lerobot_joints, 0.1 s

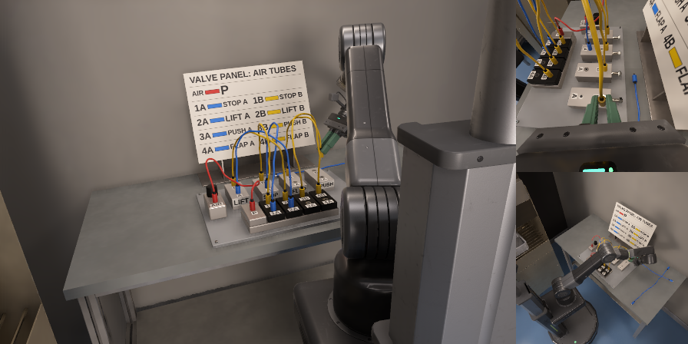R joints 16 62 42 39 102 -123, 662 -86 114, -20 69 -69, 96 28 1, 13. Torso joints 465. Base. Camera -451 244 523, 92 -9 -38, -13 -99 -7
{"j1.pos": 16.2, "j2.pos": 61.8, "j3.pos": 41.7, "j4.pos": 38.5, "j5.pos": 102.0, "j6.pos": -123.3, "grip.pos": 12, "t1.pos": 465.2, "forward.pos": 0.0, "left.pos": 0.0, "turn_left.pos": 0.0}

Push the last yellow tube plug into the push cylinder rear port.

{"j1.pos": 15.5, "j2.pos": 63.4, "j3.pos": 43.3, "j4.pos": 40.5, "j5.pos": 100.8, "j6.pos": -123.9, "grip.pos": 0, "t1.pos": 465.4, "forward.pos": 0.0, "left.pos": -0.1, "turn_left.pos": 0.0}
